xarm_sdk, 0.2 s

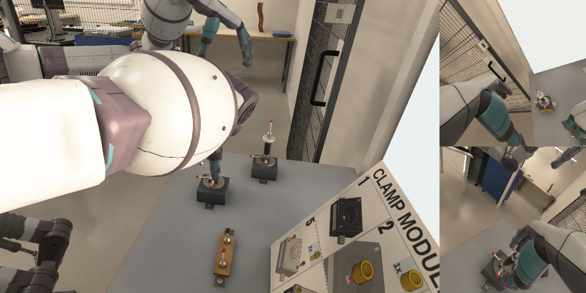R 714 -159 111, 1 0 -100, 20 98 0, 61, tips 22 18 153, 33 99 154, 9 100 154. L 774 14 334, 0 0 -100, -100 0 0, 119, tips 21 14 152, 30 -130 154, 6 -130 154. Base. Camera 582 -694 496, 22 83 -52, 97 -24 3
right.set_servo_cartesian([713.6, -158.8, 111.2, 179.8, 0.6, 168.5])
right.set_gripper_position(438)
right.move_thumb(21.5, 17.7, 153.3)
right.move_index(33.4, 99.2, 154.4)
right.move_middle(8.6, 99.7, 154.4)
left.set_servo_cartesian([774.3, 13.8, 334.4, 180.0, 0.0, -90.0])
left.set_gripper_position(850)
left.move_thumb(21.4, 13.5, 151.9)
left.move_index(29.9, -129.6, 153.6)
left.move_middle(5.8, -130.1, 154.5)
base.move(0.0, 0.0, 0.0)

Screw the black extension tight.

right.set_servo_cartesian([713.3, -156.5, 111.2, 179.8, -0.1, 177.5])
right.set_gripper_position(356)
right.move_thumb(21.5, 25.7, 153.3)
right.move_index(33.4, 94.9, 154.4)
right.move_middle(8.6, 94.7, 154.4)
left.set_servo_cartesian([774.2, 14.0, 334.5, 180.0, 0.0, -90.0])
